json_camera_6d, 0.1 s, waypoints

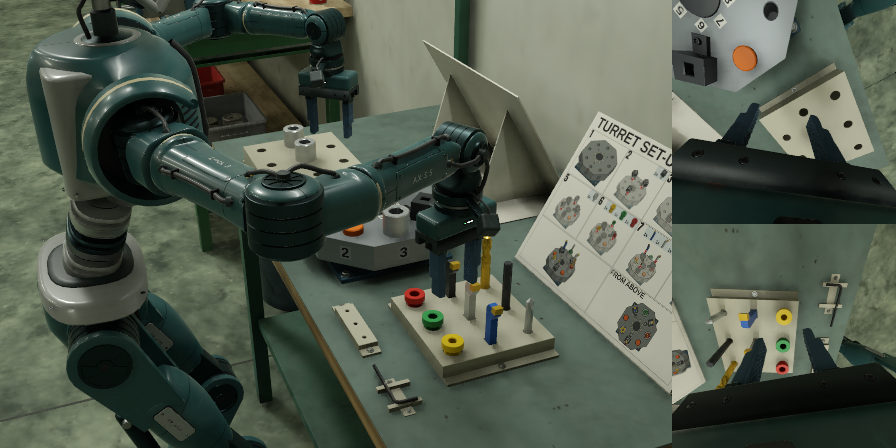R 172 82 1197, 4 88 47, -83 30 -48, 50. L -10 -192 1674, 5 88 47, -90 -17 41, 64. Base. Camera 798, -4 -88 -47
{"right": {"position": [0.172, 0.082, 1.197], "rotation": [0.562, 0.370, -0.740, -0.826, 0.296, -0.480], "gripper": 0.050}, "left": {"position": [-0.010, -0.192, 1.674], "rotation": [-0.438, 0.439, -0.784, -0.898, -0.169, 0.407], "gripper": 0.064}, "base": [0.000, 0.000, 0.000]}

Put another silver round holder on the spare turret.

{"right": {"position": [0.172, 0.082, 1.196], "rotation": [0.561, 0.377, -0.737, -0.827, 0.300, -0.476], "gripper": 0.050}, "left": {"position": [-0.056, -0.217, 1.785], "rotation": [-0.440, 0.440, -0.783, -0.897, -0.172, 0.407], "gripper": 0.064}, "base": [0.000, 0.000, 0.000]}
